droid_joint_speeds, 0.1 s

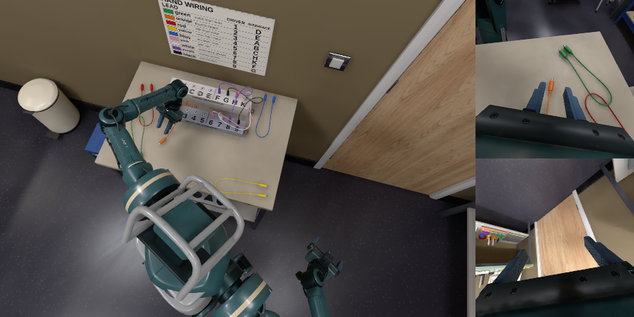R joints 80 89 -110 136 -159 49 -103, 410 -329 99, 71 0 -71, 0 100 0, 110. L joints 55 82 -71 86 94 -113 11, 262 518 90, -64 -8 -77, -12 99 0, 36. Torso joints 390. Base. Camera 63 -134 1344, 26 24 -93, 74 -68 3

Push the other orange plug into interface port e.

[0.00, 0.01, 0.00, 0.00, -0.01, -0.02, 0.00, 0.00, -0.06, -0.09, -0.04, -0.14, 0.04, -0.04, 0.06, 0.68, 0.001, 0.000, 0.000, 0.00]
